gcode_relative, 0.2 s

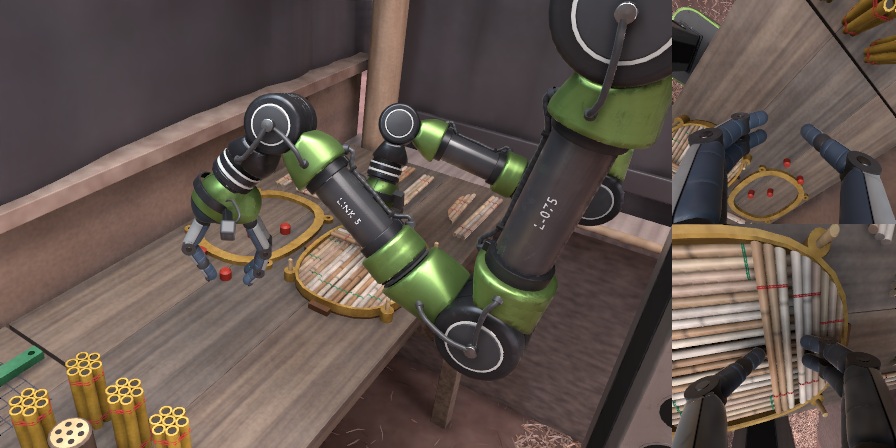R 399 -148 37, -2 -20 -98, -10 -97 20, 39, tips 0 -30 146, 12 26 146, -12 27 146. L 492 224 168, 0 0 -100, 87 50 0, 36, tips 0 27 145, 12 -26 147, -12 -26 146. Base. Camera 91 787 675, 34 -78 -53, -90 -43 5

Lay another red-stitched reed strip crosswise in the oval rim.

T1 G91 G1 X-0.3 Y-2.7 Z-1.0 A-0.1 B0.1 C0.0 S38.9
T2 G91 G1 X0.0 Y0.0 Z0.0 A0.0 B0.0 C0.0 S36.3
